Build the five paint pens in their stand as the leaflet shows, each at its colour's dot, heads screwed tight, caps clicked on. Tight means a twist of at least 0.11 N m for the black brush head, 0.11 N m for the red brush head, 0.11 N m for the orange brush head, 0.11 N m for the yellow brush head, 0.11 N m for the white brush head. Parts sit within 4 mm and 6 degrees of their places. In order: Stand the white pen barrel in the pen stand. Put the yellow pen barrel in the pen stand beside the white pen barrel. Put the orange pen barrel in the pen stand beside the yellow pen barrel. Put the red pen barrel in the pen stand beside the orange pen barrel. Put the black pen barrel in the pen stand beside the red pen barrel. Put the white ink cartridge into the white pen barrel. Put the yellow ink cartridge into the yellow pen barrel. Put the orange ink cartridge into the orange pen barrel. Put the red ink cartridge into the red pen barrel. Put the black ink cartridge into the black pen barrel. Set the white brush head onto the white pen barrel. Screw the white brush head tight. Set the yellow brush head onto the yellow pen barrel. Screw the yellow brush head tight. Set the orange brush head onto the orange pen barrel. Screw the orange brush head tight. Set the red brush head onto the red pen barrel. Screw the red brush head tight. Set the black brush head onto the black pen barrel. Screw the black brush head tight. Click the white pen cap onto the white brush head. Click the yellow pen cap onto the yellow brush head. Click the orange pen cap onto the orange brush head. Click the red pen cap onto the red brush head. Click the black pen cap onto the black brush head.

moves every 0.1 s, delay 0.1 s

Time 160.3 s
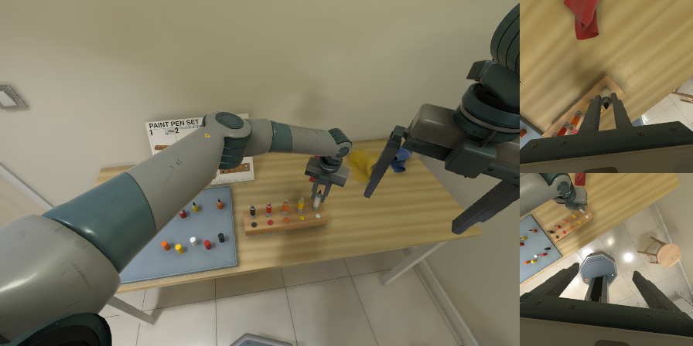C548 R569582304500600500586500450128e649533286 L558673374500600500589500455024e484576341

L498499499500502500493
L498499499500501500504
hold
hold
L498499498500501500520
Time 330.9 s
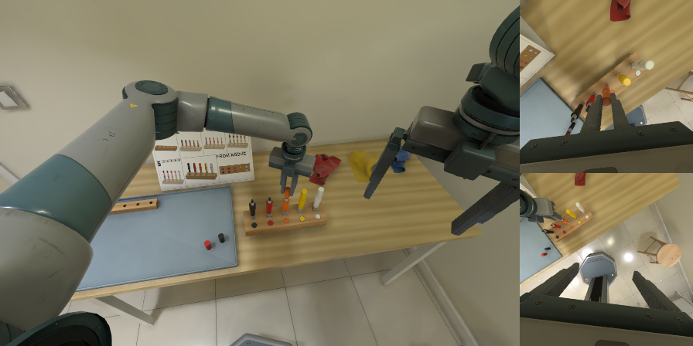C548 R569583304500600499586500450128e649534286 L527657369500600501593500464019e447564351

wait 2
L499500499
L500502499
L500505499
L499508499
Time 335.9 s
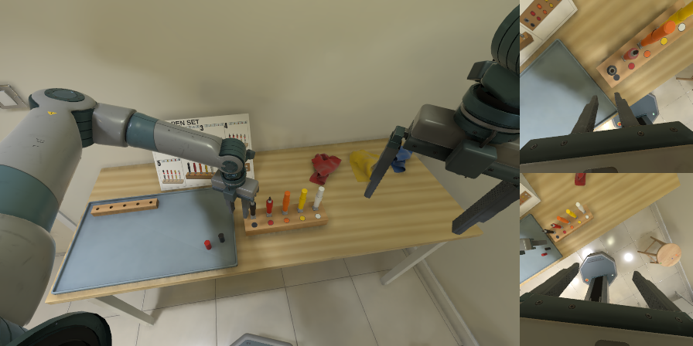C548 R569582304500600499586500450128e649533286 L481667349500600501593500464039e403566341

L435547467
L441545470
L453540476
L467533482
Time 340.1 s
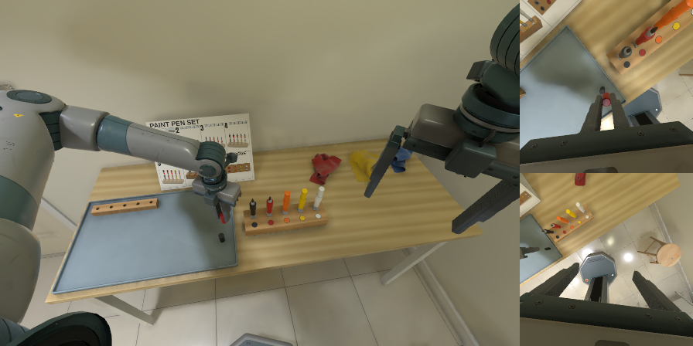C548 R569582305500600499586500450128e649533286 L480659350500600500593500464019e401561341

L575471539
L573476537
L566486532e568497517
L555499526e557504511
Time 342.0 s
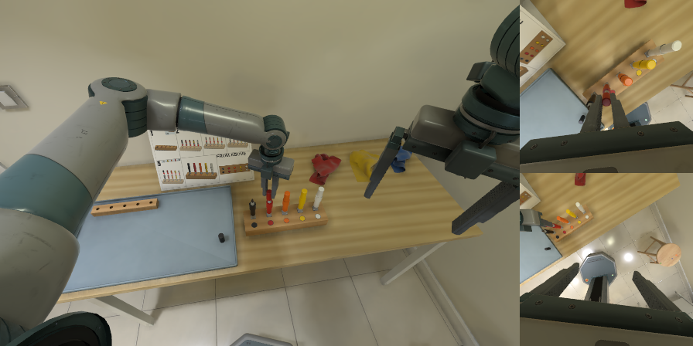C548 R569583304500600499586500450128e649533286 L512657367500600500593500464019e433562350

L500501500
L501503500
L501505500
L500506500
L500507500
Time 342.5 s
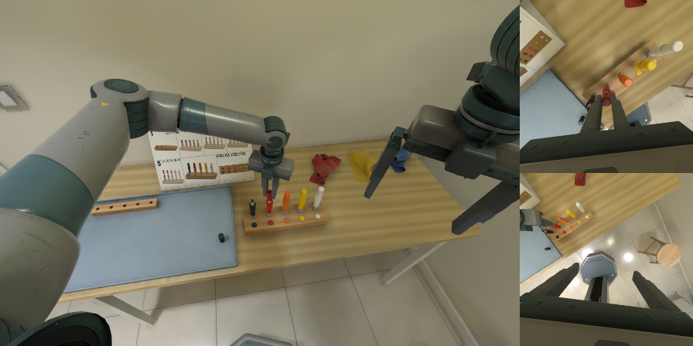C548 R569583304500600499586500450128e649533286 L512659367500600500593500464019e433563350

L500508499
L500510499
L499512499
L499513499
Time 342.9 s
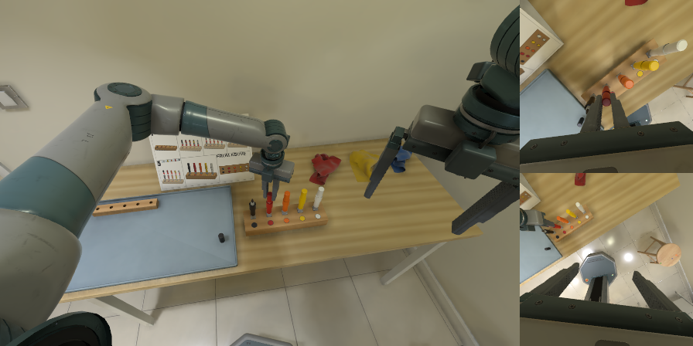C548 R569583304500600499586500450128e649533286 L513662367500600500593500464019e434565350

L499509499
hold
L499502499
L499498499
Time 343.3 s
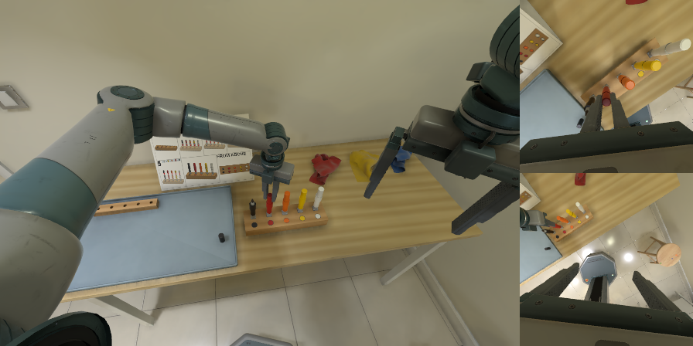C548 R569583305500600500586500450128e649534287 L513663368500600501593500464019e435566351

L499494500
L499491500
hold
L499493499501500500500
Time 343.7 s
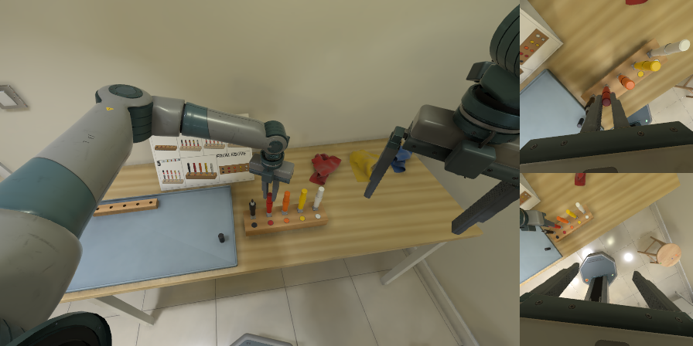C548 R569582304500600499586500450128e649533286 L513661367500600500593500464019e434565350

hold
hold
hold
L499503499
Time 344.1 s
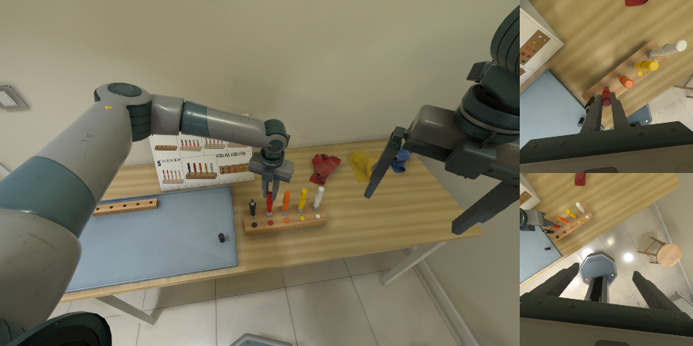C548 R569582304500600500586500450128e649533286 L513661367500600500593500464019e434565350

L499505499
L499505499
L499503499500500500520
hold
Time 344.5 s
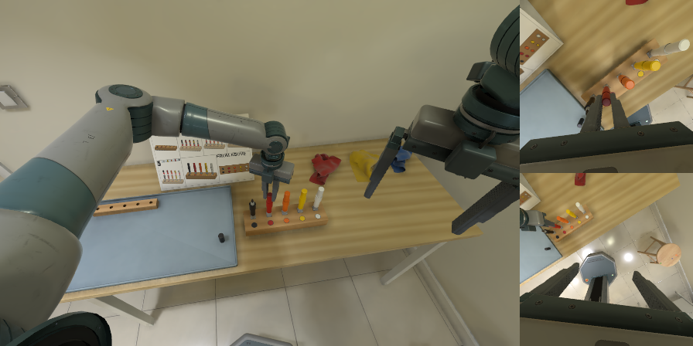C548 R569583304500600499586500450128e649533286 L512662367500600500593500464036e434566350

hold
hold
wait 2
L498485498
L495471496
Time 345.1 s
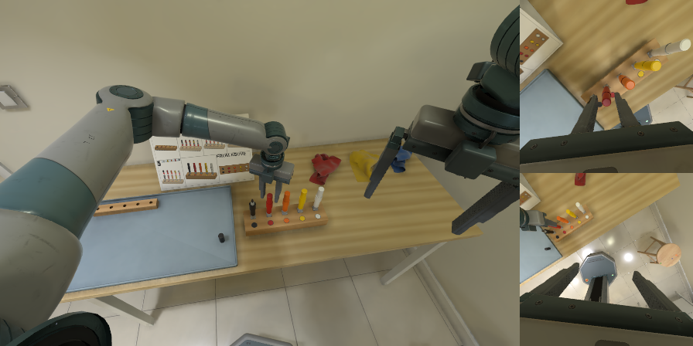C548 R569583304500600499586500450128e649533286 L512662367500600500593500464039e434565350

L487463493e485476501
L477467488
L463485481
L450506475
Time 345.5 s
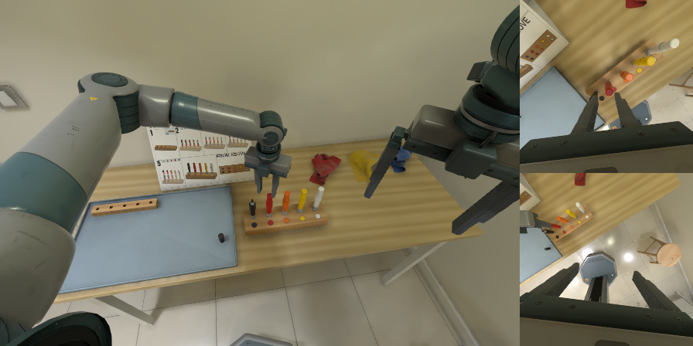C548 R569582304500600499586500450128e649533286 L507652364500600501593500464039e426558350

L440526470
L436539468
L437547467
L440552467e453527478
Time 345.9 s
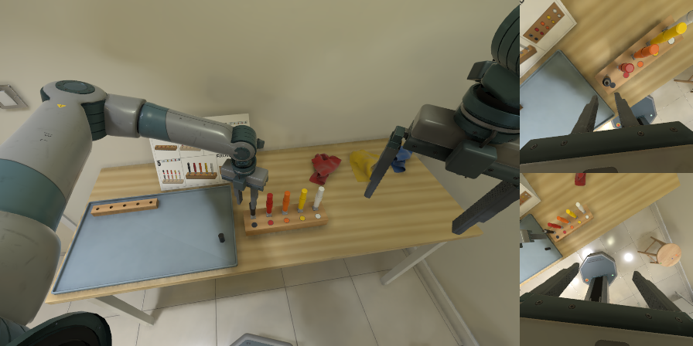C548 R569582304500600499586500450128e650533286 L488662355500600501593500464039e409564344

L445555469e460527478
L451556472e467528479
L463552478e478527483
L475543484
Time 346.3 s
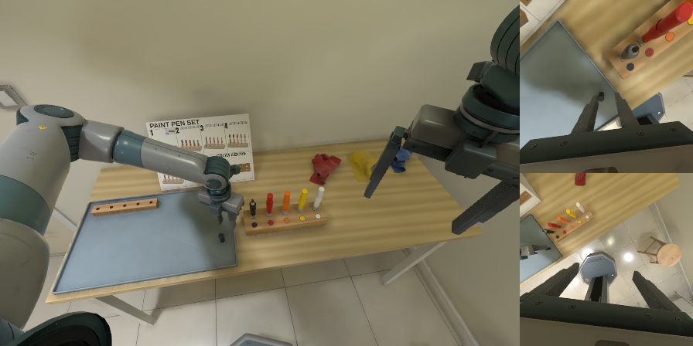C548 R569582304500600499586500450128e650533286 L472680346500600500593500464039e398572338

L486528491
hold
hold
hold
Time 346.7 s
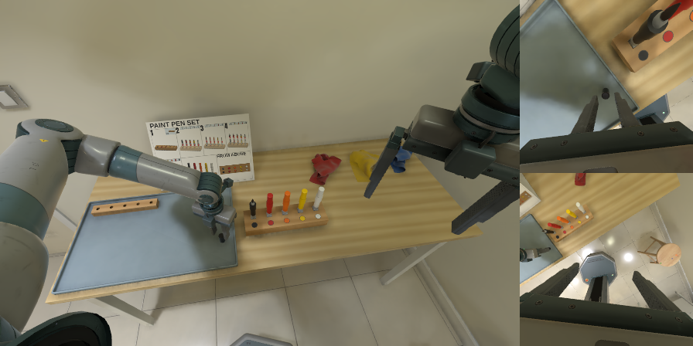C548 R569583304500600499586500450128e649534286 L469687344500600500593500464039e396576336

hold
hold
L500508500
L500516502
L500522502
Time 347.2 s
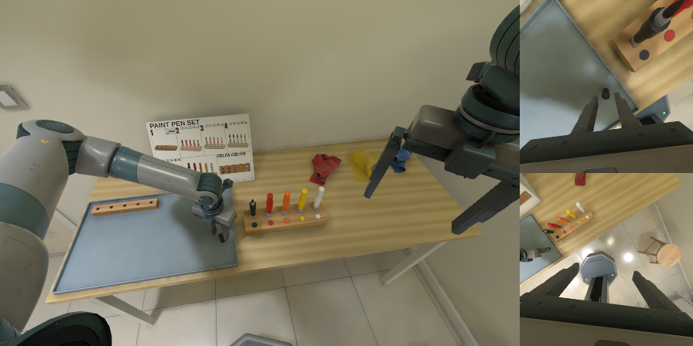C548 R569582304500600499586500450128e650533286 L469690344500600500593500464039e397578336

L499521503
L499515502
hold
hold
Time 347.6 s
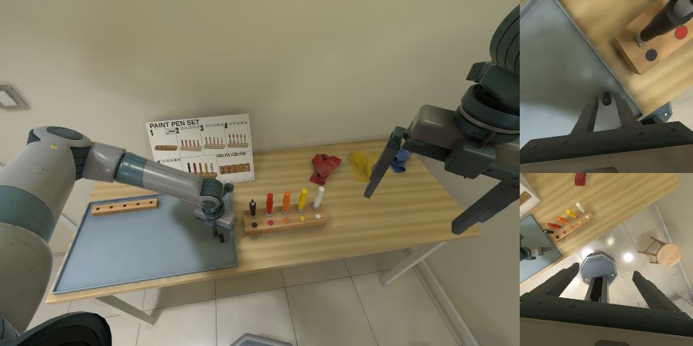C548 R569583304500600499586500450128e650533286 L468695345500600500593500464039e398581335

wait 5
L501499499
hold
hold
L500500499500500500460
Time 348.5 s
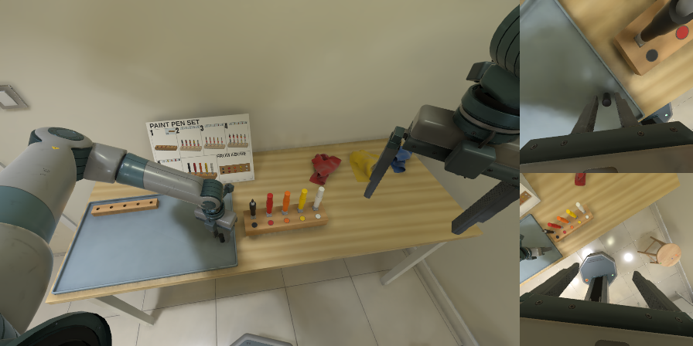C548 R569582304500600499586500450128e650533286 L469695345500600500593500464039e398581335

hold
hold
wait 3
L503485502
L508471506
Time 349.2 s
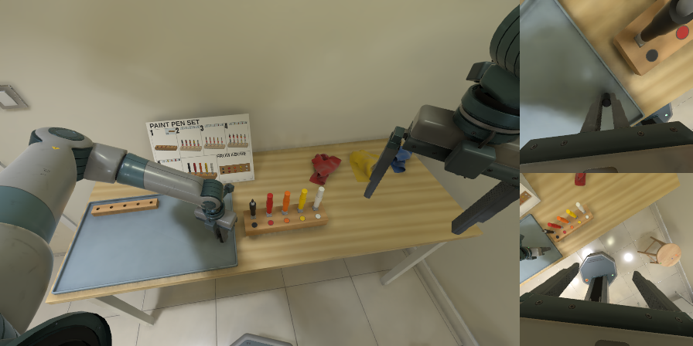C548 R569583304500600499586500450128e650533286 L469695345500600500593500464019e398581336

L518452513
L528441517
L538434522e524464520
L544433527e532462522
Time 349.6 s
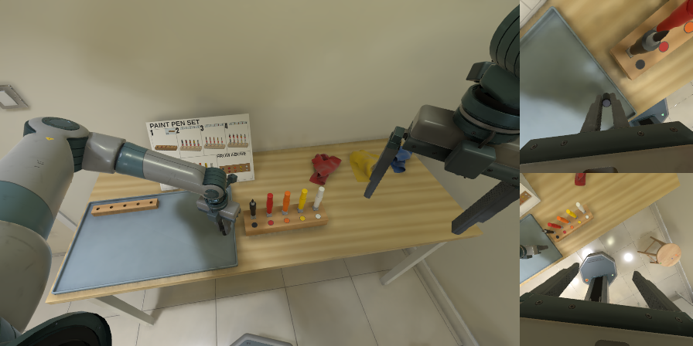C548 R569582304500600499586500450128e650533286 L476678351500600501593500464019e402572340

L546434530
L546437531
L542448528
L537461524
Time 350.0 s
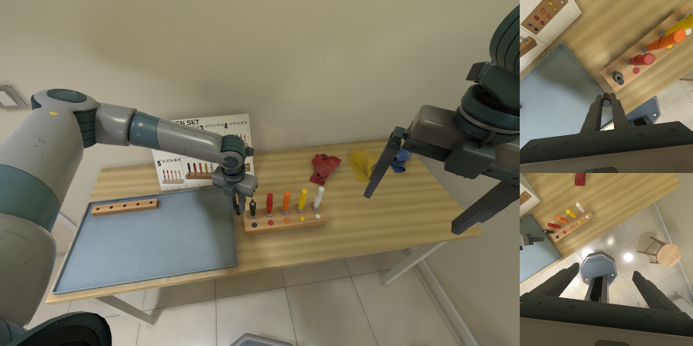C548 R569583304500600499586500450128e649533286 L490659360500600500593500464019e412561346

L525483516
L514502509
L506509504
hold
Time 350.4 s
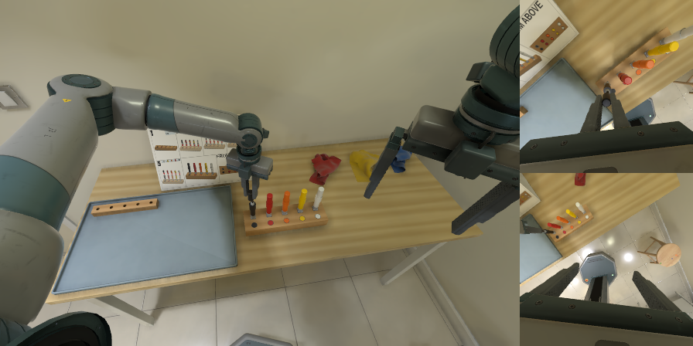C548 R569583304500600499586500450128e649533286 L497656365500600500593500464019e419560348

hold
hold
L500500498
hold
hold
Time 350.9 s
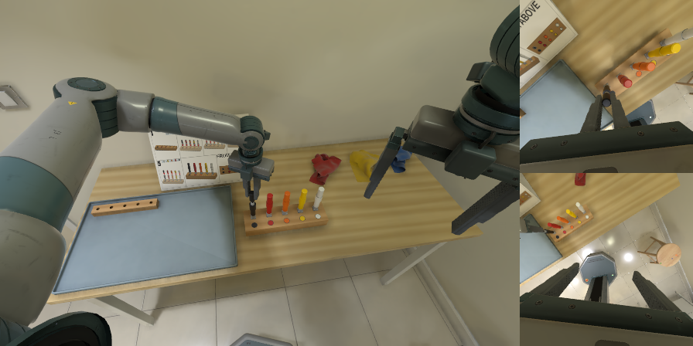C548 R569583304500600500586500450128e649533286 L497657365500600500593500464019e419561348

L499500498
L499502497
L499505497
L499508497
L499510497
